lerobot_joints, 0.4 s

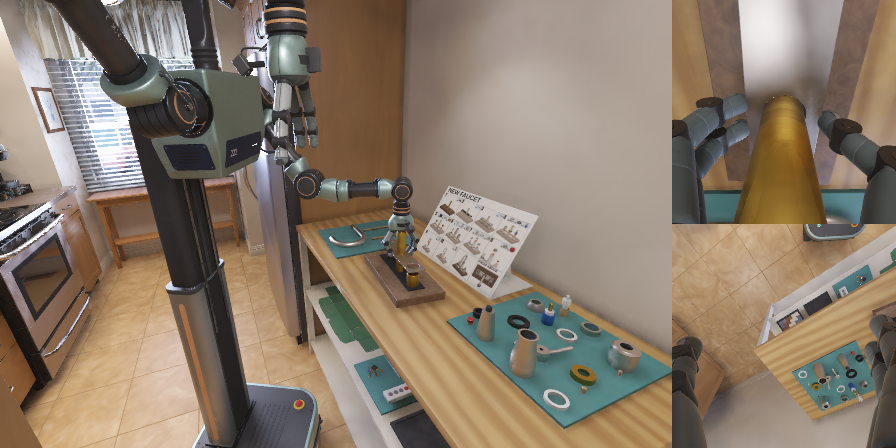R joints 5 139 118 -43 74 109, 380 -366 1430, 0 0 -100, 0 100 0, 126, tips 0 -75 146, 12 74 147, -12 74 147. L joints 28 -5 65 -6 -93 24, 564 203 969, 0 3 -100, -93 -37 -1, 53, tips 0 35 145, 12 -35 147, -12 -35 146. Torso joints 938. Base. Camera 524 -860 1498, -16 92 -37, 99 16 -5
{"right_j1.pos": 5.3, "right_j2.pos": 139.2, "right_j3.pos": 118.5, "right_j4.pos": -42.6, "right_j5.pos": 73.8, "right_j6.pos": 108.9, "right_grip.pos": 100, "right_thumb_x.pos": 0.0, "right_thumb_y.pos": -74.9, "right_thumb_z.pos": 145.6, "right_index_x.pos": 11.5, "right_index_y.pos": 73.6, "right_index_z.pos": 146.7, "right_middle_x.pos": -11.5, "right_middle_y.pos": 73.6, "right_middle_z.pos": 146.7, "left_j1.pos": 27.8, "left_j2.pos": -4.8, "left_j3.pos": 64.9, "left_j4.pos": -5.7, "left_j5.pos": -92.8, "left_j6.pos": 23.9, "left_grip.pos": 42, "left_thumb_x.pos": 0.0, "left_thumb_y.pos": 35.1, "left_thumb_z.pos": 145.2, "left_index_x.pos": 11.5, "left_index_y.pos": -34.7, "left_index_z.pos": 146.6, "left_middle_x.pos": -11.5, "left_middle_y.pos": -34.7, "left_middle_z.pos": 146.4, "t1.pos": 938.4, "forward.pos": 0.0, "left.pos": 0.0, "turn_left.pos": 0.0}

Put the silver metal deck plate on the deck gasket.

{"right_j1.pos": 5.3, "right_j2.pos": 139.3, "right_j3.pos": 118.5, "right_j4.pos": -42.5, "right_j5.pos": 73.8, "right_j6.pos": 108.9, "right_grip.pos": 100, "right_thumb_x.pos": 0.0, "right_thumb_y.pos": -74.9, "right_thumb_z.pos": 145.6, "right_index_x.pos": 11.5, "right_index_y.pos": 73.6, "right_index_z.pos": 146.8, "right_middle_x.pos": -11.5, "right_middle_y.pos": 73.6, "right_middle_z.pos": 146.8, "left_j1.pos": 27.9, "left_j2.pos": -4.8, "left_j3.pos": 64.9, "left_j4.pos": -5.7, "left_j5.pos": -92.9, "left_j6.pos": 23.9, "left_grip.pos": 51, "left_thumb_x.pos": 0.0, "left_thumb_y.pos": 42.4, "left_thumb_z.pos": 145.2, "left_index_x.pos": 11.5, "left_index_y.pos": -42.1, "left_index_z.pos": 146.7, "left_middle_x.pos": -11.5, "left_middle_y.pos": -42.0, "left_middle_z.pos": 146.4, "t1.pos": 938.4, "forward.pos": 0.0, "left.pos": -0.1, "turn_left.pos": 0.0}
